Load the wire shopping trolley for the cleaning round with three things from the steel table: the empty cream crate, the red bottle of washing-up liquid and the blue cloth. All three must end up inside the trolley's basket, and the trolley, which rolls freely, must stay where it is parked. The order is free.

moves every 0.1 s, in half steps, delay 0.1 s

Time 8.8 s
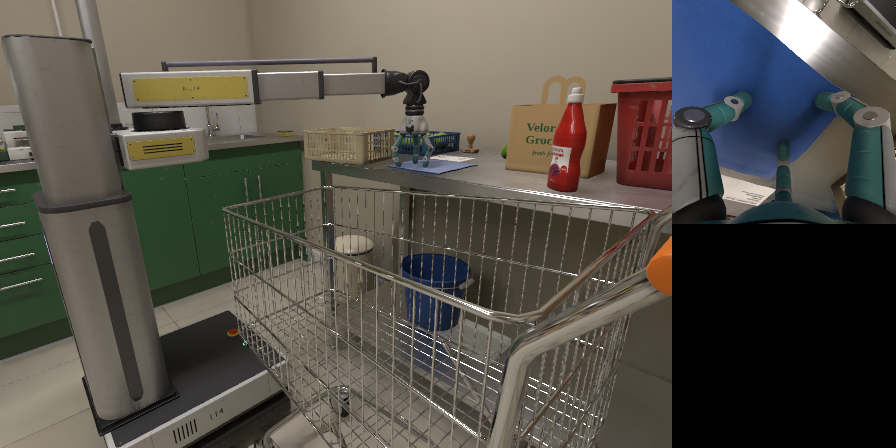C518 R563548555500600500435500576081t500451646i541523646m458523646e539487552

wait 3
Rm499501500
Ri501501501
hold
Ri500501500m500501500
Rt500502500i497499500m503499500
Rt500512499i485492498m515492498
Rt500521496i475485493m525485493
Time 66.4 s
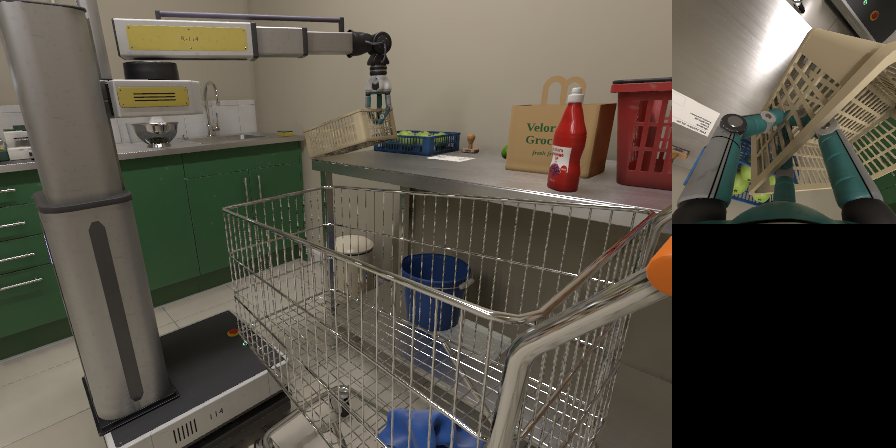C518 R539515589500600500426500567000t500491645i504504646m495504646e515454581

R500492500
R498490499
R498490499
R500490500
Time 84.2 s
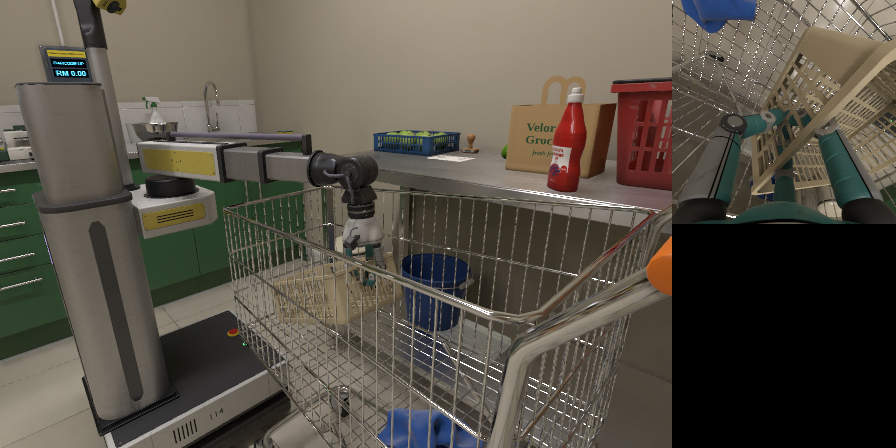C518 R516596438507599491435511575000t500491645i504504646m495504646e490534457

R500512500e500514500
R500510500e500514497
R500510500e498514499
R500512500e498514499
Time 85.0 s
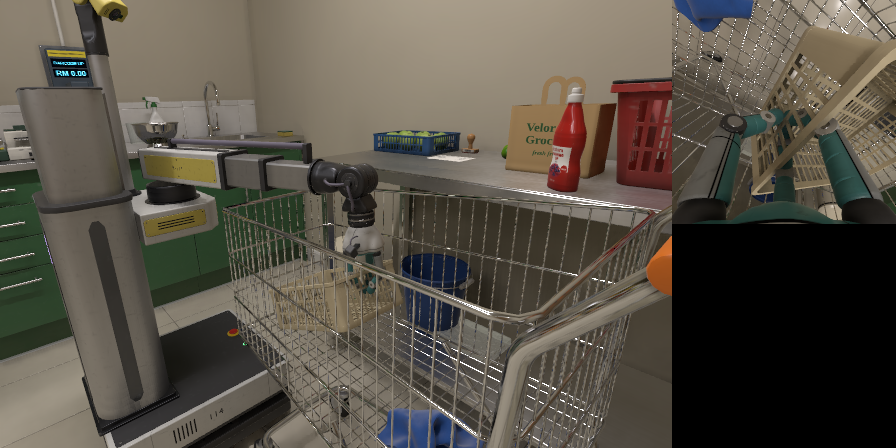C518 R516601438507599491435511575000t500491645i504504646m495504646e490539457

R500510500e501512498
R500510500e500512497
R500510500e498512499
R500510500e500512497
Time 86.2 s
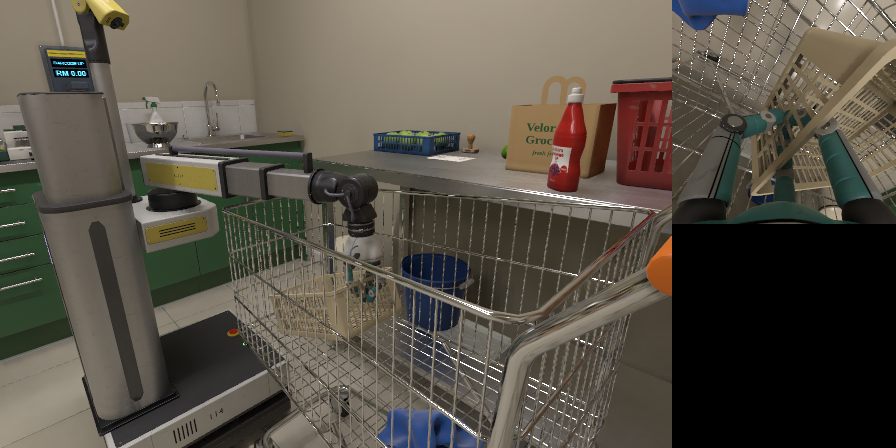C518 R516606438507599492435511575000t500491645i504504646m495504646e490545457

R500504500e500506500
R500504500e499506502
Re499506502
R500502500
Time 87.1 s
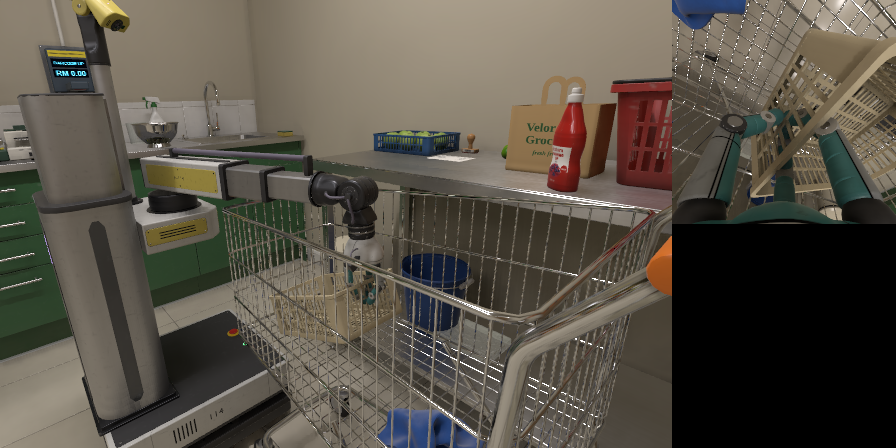C518 R516607438507599492435510575000t500491645i504504646m495504646e490546457

Rt500521487i474483476m526484476
Rt500507497i492494493m508494493
Rt500496501i506502500m494502500
Rt500495502i507502501m493502501
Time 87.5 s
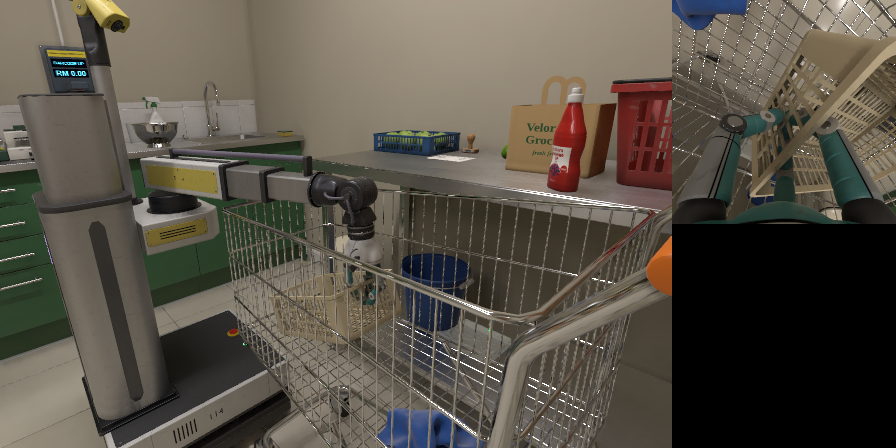C518 R516608438507599491435512575001t500490645i506505646m494505646e490547457

hold
Rt500497501i505501501m496501501
Ri503501500m498501500
Rt500499500i502501500
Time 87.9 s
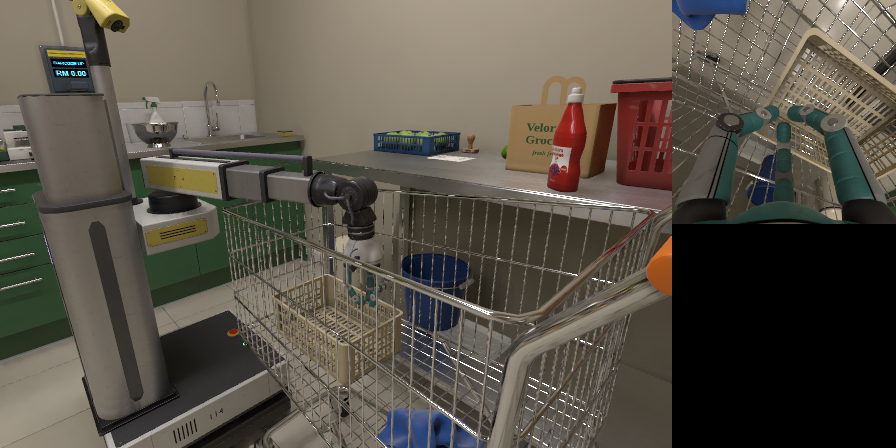C518 R516608438507599491435511575013t500484647i512507647m488507647e490546457

Rt500499500i502502500m498502500
hold
Ri501501500
Rt500499500i501501500m499501500
Rt500498500i502501500m498501500
hold
hold
Rt500499500m499500500
Rt500498500i502501500m498501500
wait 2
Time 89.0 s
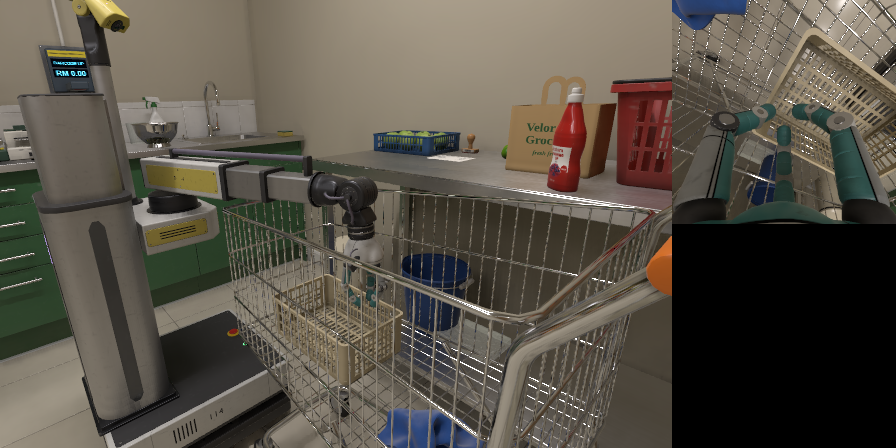C518 R516608438507599491435511575026t500479647i518511647m482511647e490546457

hold
Rt500498500i501501500m499501500
hold
hold
Rm499500500
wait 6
R501498498
R501496498
R500490500e501490498
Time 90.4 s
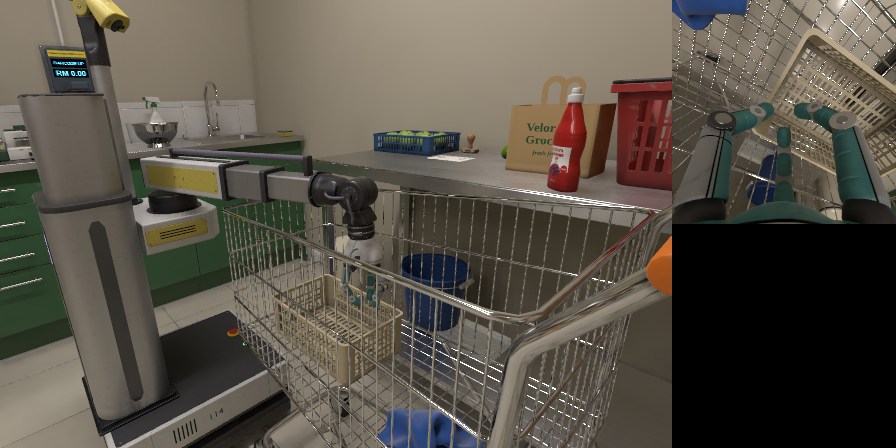C518 R516607438507599491435511575028t500478647i519511647m481511647e490546457

R499482502e500482500
R500474500e501474498
R500468500e501468498
R500462500e501462498
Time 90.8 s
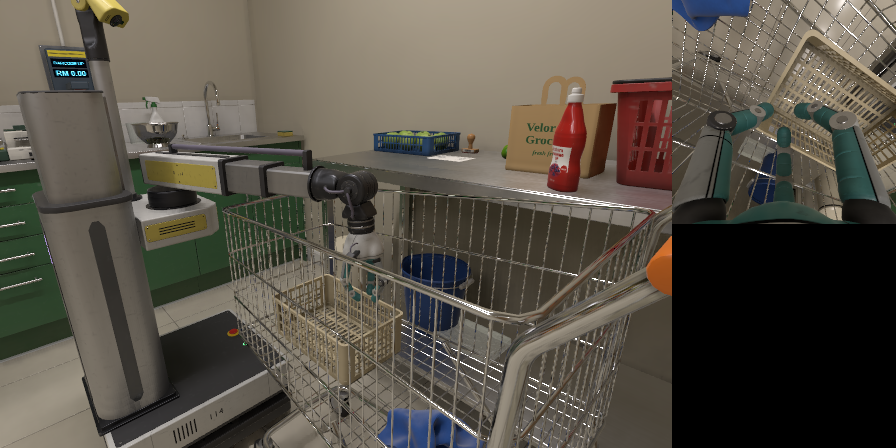C518 R516603438507599491435511575028t500478647i519511647m481511647e490543457

R500456500e500458500
R500450500e500454500
R500444500e500454500
R500440500e499454502
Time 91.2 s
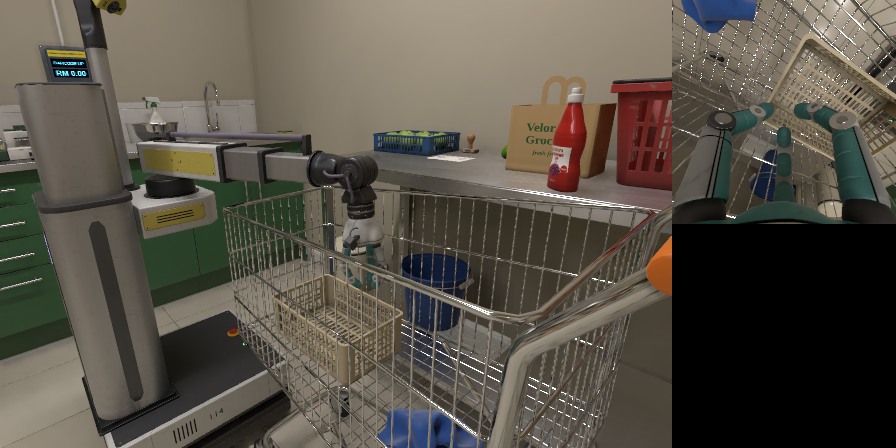C518 R516594438507599491435511575028t500478647i519511647m481511647e490535457

R500442500e500454500
R500442500e500454500
R500440500e500454500
R500442500e500454500
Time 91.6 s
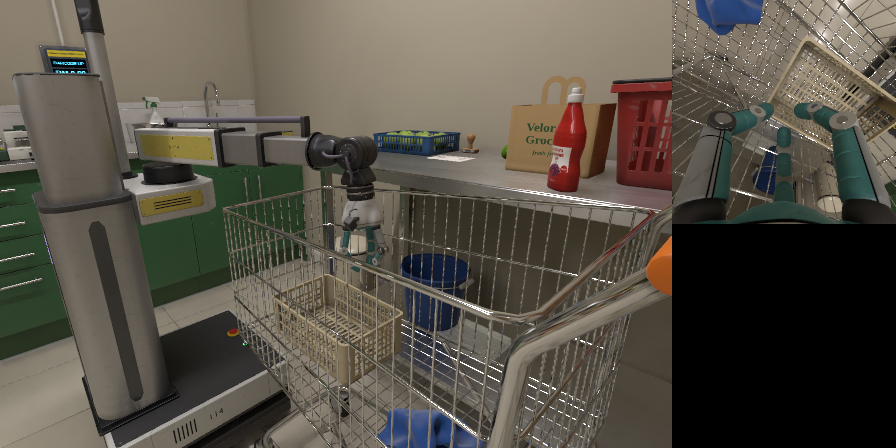C518 R516584438508599491435512575028t500478647i519511647m481511647e490525457

R500440500e500454500
R500440500e500454500
R500440500e500454500
R500440500e500454500
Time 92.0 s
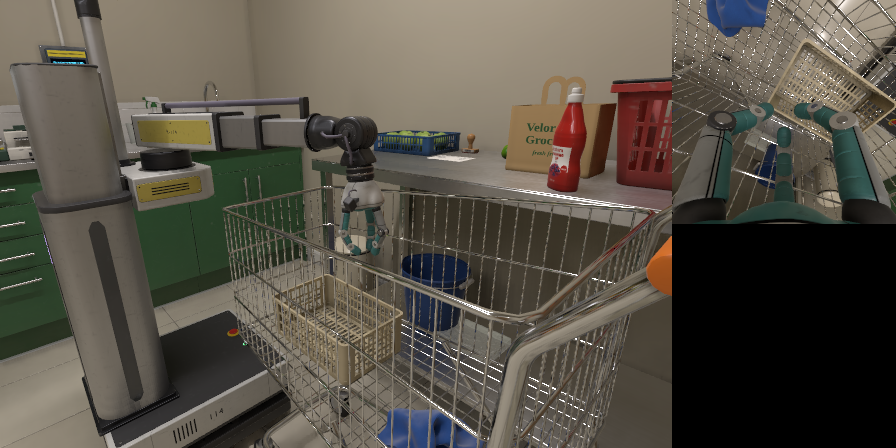C518 R516574438508599491435512575028t500478647i519511647m481511647e490515457

R500440500e500454500
R500438500e500454500
R500442500e501454498
R500440500e501454498
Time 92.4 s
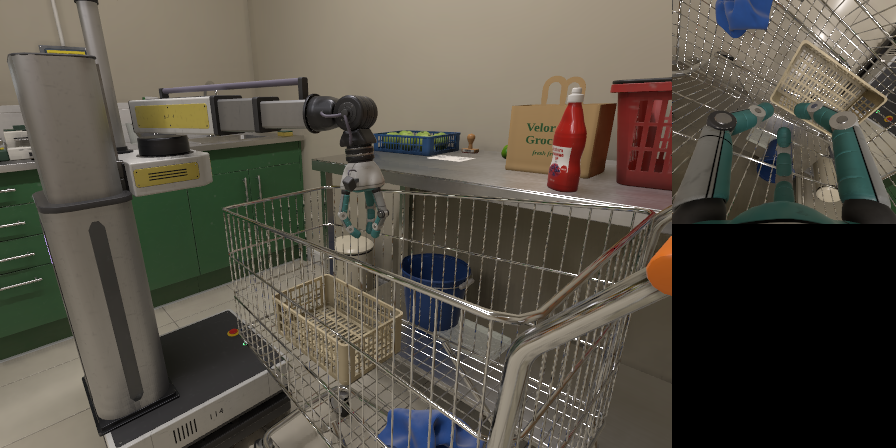C518 R516564438508599491435512575028t500478647i519511647m481511647e490505457

R500440500e500454500
R500440500e500454500
R500442500e501454498
R500442500e501454498
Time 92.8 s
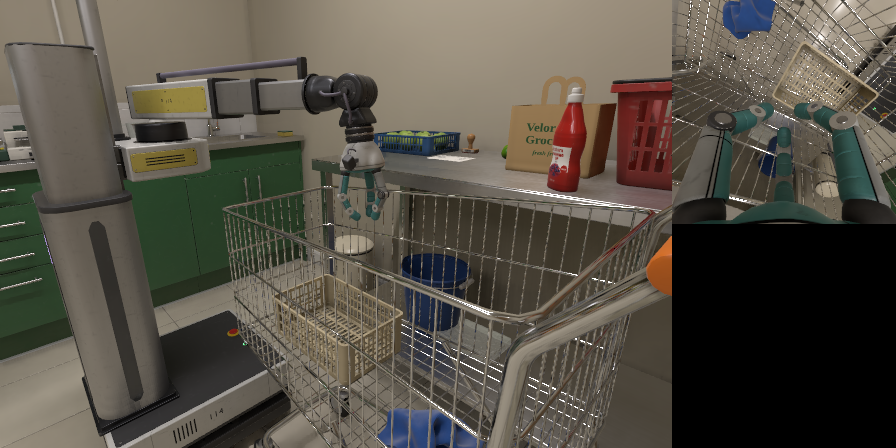C518 R516553438508599491435512575028t500478647i519511647m481511647e490492457

R500442500e500454500
R500442500e500454500
R500442500e500454500
R500442500e500454500
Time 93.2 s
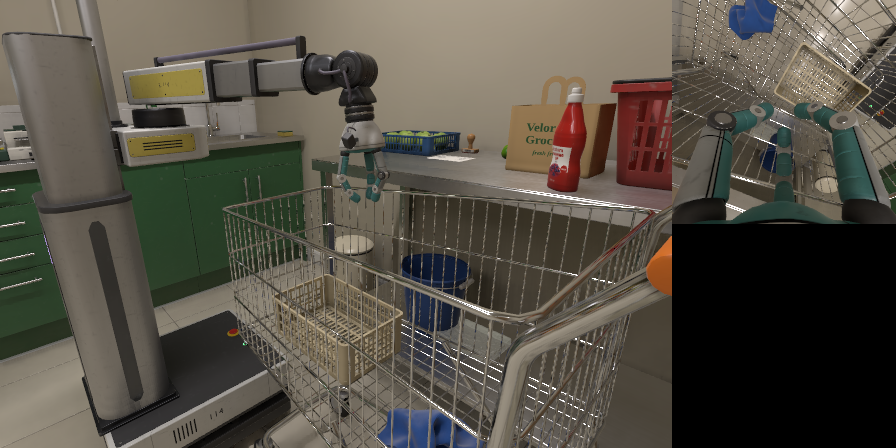C518 R516544438508599491435512575028t500478647i519511647m481511647e490485457

R500440500e500454500
R500442500e500454500
R500440500e500454500
R500440500e500454500
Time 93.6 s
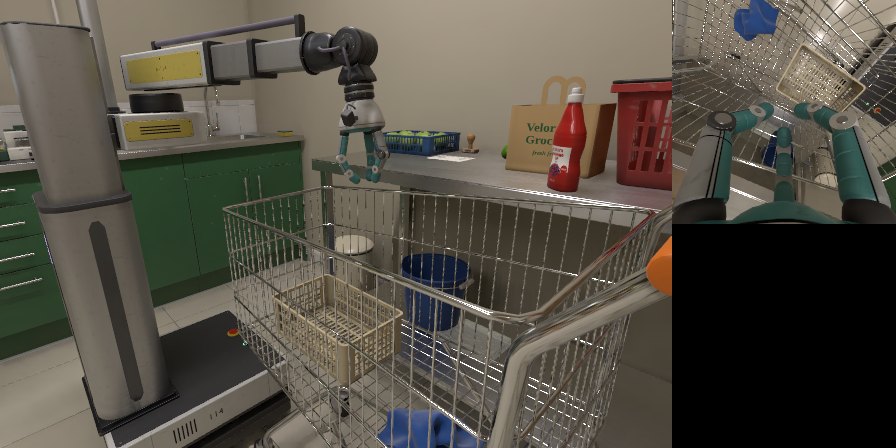C518 R516534438508599491435512575028t500478647i519511647m481511647e490475457

R500442500e500454500
R499440502e500454500
R500442500e500454500
R500440500e500454500
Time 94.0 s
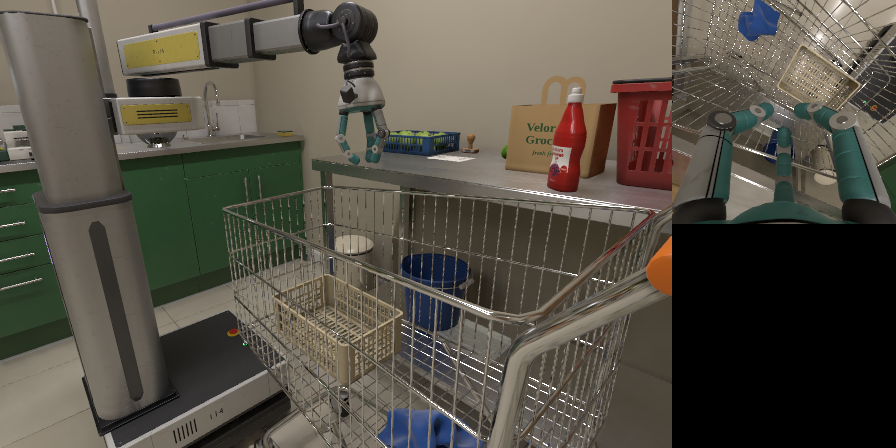C518 R516524438508599491435512575028t500478647i519511647m481511647e490465457

R500440500e501454498
R500444500e501454498
R500448500e503454497
R500456500e503456497
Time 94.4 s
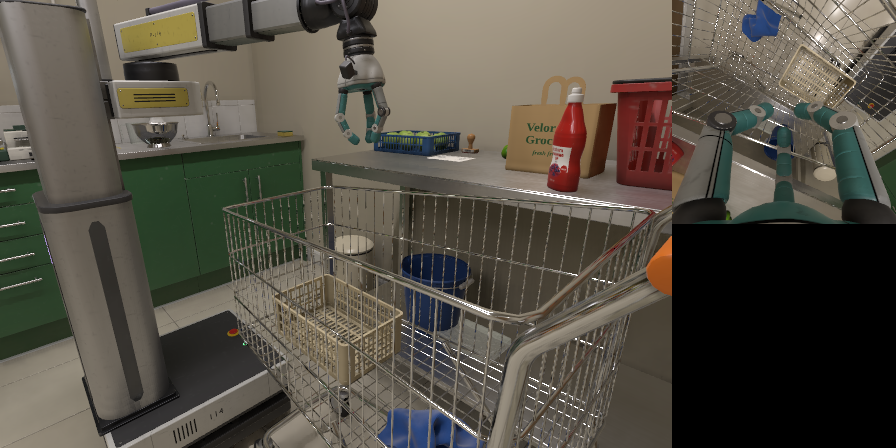C518 R516514438508599491435512575028t500478647i519511647m481511647e490455457

R500466500e501466498
R500478500e501478498
R500488500e501488498
R500494500e500494500
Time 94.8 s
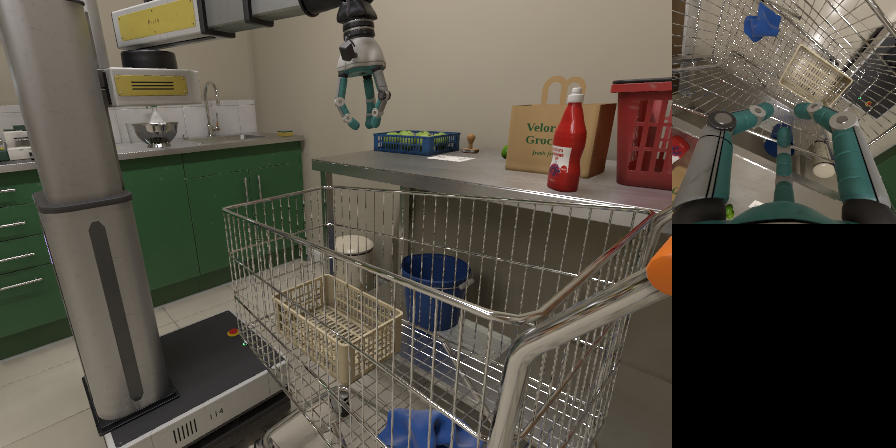C518 R516508438507599491435511575028t500478647i519511647m481511647e490447457

hold
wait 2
R499492502e500492500
R499478502e500478500
R500462500e500464500
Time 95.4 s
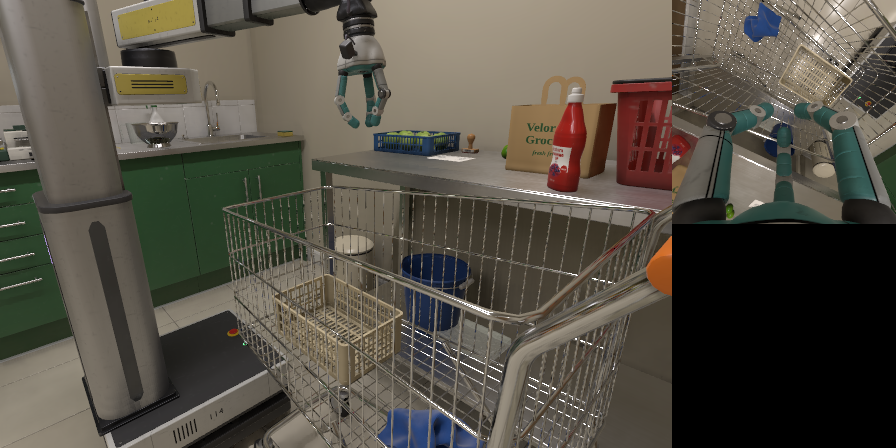C518 R516507438507599491435511575028t500478647i519511647m481511647e490446457

R500448500e500456500
R500440500e499452502
R500440500e499454502
R500440500e500454500
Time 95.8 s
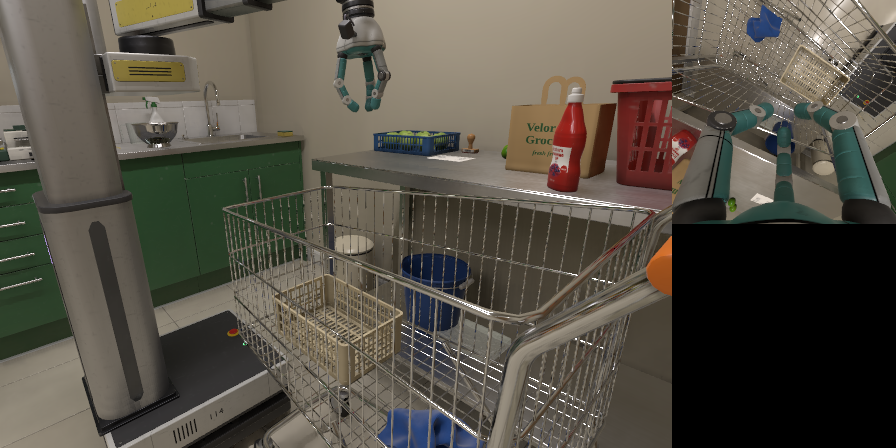C518 R516497438508599491435512575028t500478647i519511647m481511647e490435457

R500444500e501454498
R500454500e503454497
R500472500e503472497
hold
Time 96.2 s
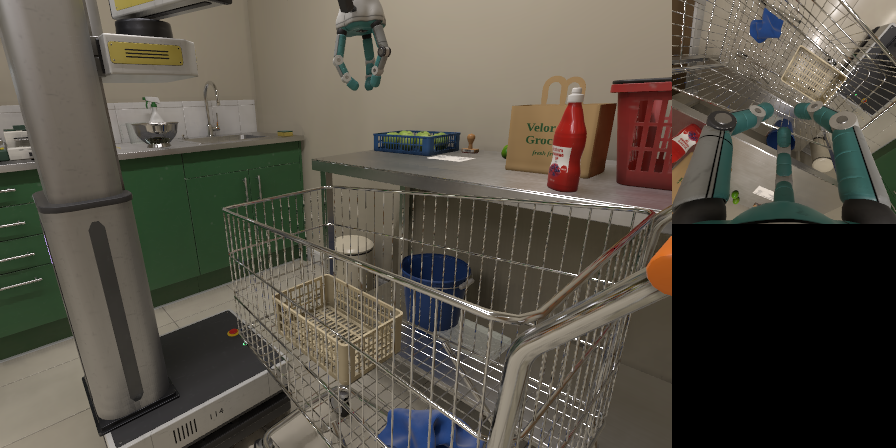C518 R516489438507599491435512575028t500478647i519511647m481511647e490427457

hold
hold
hold
R507500501i501500500
